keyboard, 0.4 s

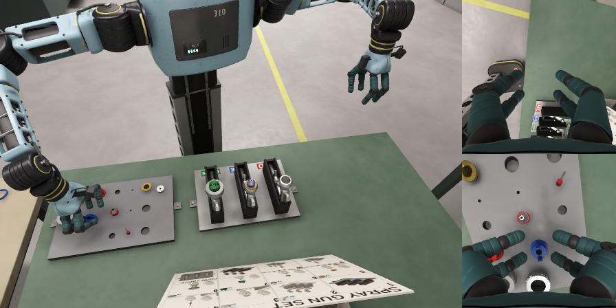R -373 686 347, 30 95 0, -2 0 -100, 34, tips 19 -26 110, 19 25 110, -19 25 109, -19 -25 109. L 406 499 665, 2 100 -9, 31 -9 -95, 49, tips 19 33 131, 19 -33 131, -19 -33 131, -19 33 131. Base. Camera 715, 1 77 64, 100 -1 0

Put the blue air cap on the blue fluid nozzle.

R> f13 w1
